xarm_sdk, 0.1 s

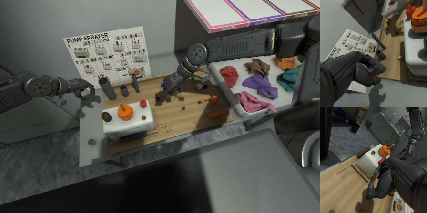R 411 -150 204, 0 0 -100, -16 99 0, 14, tips 14 20 91, 14 57 92, 5 37 62, -8 34 55, -18 33 50. L 514 210 192, 0 0 -100, -65 76 0, 21, tips 12 -23 105, 20 -56 105, 5 -56 105, -8 -34 55, -18 -33 50. Base. Head -15 61. Camera 117 -17 684, 46 -13 -88, -26 -97 0
right.set_servo_cartesian([410.9, -149.6, 203.5, 179.9, -0.2, -170.7])
right.set_gripper_position(149)
right.move_thumb(14.0, 20.1, 90.6)
right.move_index(14.2, 57.0, 91.6)
right.move_middle(5.3, 36.6, 62.3)
right.move_ring(-8.4, 34.0, 55.2)
right.move_little(-17.9, 32.9, 50.0)
left.set_servo_cartesian([513.6, 209.9, 191.8, -180.0, 0.0, -139.7])
left.set_gripper_position(218)
left.move_thumb(12.5, -22.7, 104.8)
left.move_index(19.8, -56.0, 105.2)
left.move_middle(5.2, -55.9, 105.3)
left.move_ring(-8.3, -33.8, 55.4)
left.move_little(-17.9, -32.9, 49.9)
base.move(0.0, 0.0, 0.0)
head.move(-15.1, 61.2)

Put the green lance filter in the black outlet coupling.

right.set_servo_cartesian([413.3, -202.3, 146.8, 180.4, -0.3, -170.3])
right.set_gripper_position(110)
right.move_thumb(14.1, 22.1, 90.0)
right.move_index(14.6, 54.9, 91.1)
right.move_middle(5.3, 36.3, 62.8)
right.move_ring(-8.4, 34.0, 55.0)
right.move_little(-17.6, 32.9, 49.4)
left.set_servo_cartesian([513.4, 210.1, 191.5, -180.0, 0.0, -139.7])
left.set_gripper_position(222)
left.move_thumb(12.5, -22.6, 104.8)
left.move_index(19.8, -55.8, 105.1)
left.move_middle(5.1, -56.3, 105.3)
left.move_ring(-8.3, -33.8, 55.6)
left.move_little(-17.7, -32.9, 49.9)
